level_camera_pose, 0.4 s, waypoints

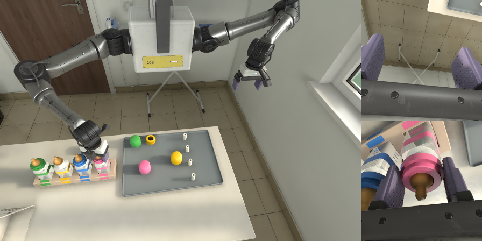R -318 799 464, 0 100 0, 99 0 -11, 54. L 323 571 710, 0 100 0, -99 0 -15, 94. Base. Camera 940, 4 76 65, 100 -5 0
R421700366500600500599500489054 L581643428500600500401500485094 B500500500

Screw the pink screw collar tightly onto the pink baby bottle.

R421701366500600500598500481048
